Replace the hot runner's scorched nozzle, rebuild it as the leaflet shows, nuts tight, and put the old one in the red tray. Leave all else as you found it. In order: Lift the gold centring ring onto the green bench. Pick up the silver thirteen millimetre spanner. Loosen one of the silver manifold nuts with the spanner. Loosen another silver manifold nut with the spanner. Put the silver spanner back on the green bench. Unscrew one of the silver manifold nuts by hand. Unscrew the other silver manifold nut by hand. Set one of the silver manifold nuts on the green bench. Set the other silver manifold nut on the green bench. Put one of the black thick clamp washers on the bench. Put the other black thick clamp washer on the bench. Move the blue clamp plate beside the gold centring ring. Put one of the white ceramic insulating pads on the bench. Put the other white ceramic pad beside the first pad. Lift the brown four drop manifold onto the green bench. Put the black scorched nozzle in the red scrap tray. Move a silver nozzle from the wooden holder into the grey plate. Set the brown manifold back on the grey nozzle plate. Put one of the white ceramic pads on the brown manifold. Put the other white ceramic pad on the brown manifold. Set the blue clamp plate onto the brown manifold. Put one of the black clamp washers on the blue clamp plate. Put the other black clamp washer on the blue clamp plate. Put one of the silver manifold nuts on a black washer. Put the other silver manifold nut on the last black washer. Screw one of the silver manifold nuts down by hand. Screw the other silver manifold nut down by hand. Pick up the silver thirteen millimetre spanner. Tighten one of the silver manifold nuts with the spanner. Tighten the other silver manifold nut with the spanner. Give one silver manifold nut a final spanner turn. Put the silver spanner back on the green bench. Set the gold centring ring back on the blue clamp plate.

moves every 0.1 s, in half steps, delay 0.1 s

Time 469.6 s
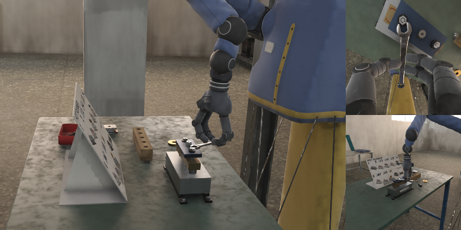C517 R541616569496600504437494578006t500484658i515513660m485512660e502475649

R517498480500530500500
R514498479500530500500
R513498480500530500500
R510498483500528500500
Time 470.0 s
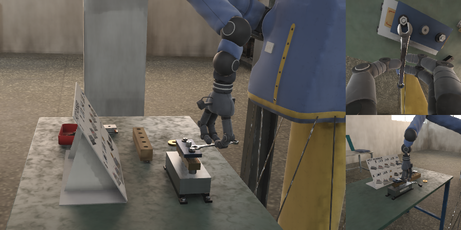C517 R543616565497600505453494588006t500484658i515513660m485512660e503477645

R503498488500516500500
R498498491
hold
R500496500500500500500
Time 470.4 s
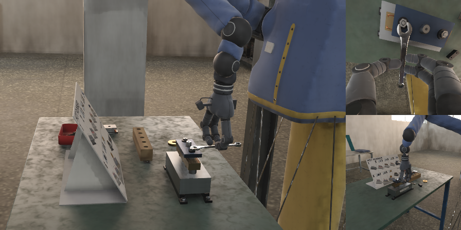C517 R544616562498600506465493593006t500484658i515513660m485512660e503479644

hold
hold
R498500497498496501500t500505497i500495497m500497499
R491500494497494500500t500508496i500492496m500494498
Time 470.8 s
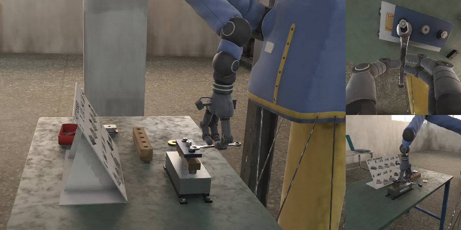C517 R543616562498600506465494593006t500484658i515513660m485512660e503479644

Rt500512493i500489494m500491496
R499498496499500498500
R507498490500514500500t500512493i500488493m500490495
R508496481500530500500
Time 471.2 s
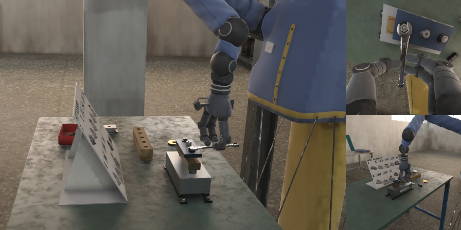C517 R542617561498600505464495593006t500485659i515513660m485512661e502479645

R509498476500536500500
R508498474500538500500
R507498472500538500500
R505498474500538500500
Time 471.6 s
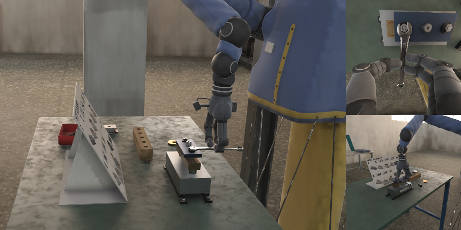C517 R543616557499600505486495599006t500485659i515513661m485512661e503483642

R503498475498538501500
R501498474498538501500
R498498474500536500500e505518486
R496498475500536500500
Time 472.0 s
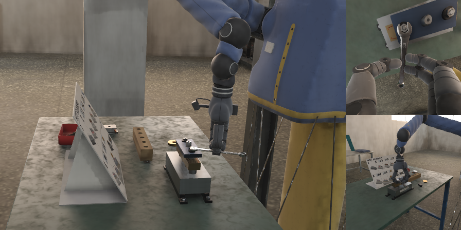C517 R543617551501600505519495598006t500485659i515513661m485512661e503488639

R495496476500536500500
R495498476500536500500
R492498476500538500500
R490498477498538501500
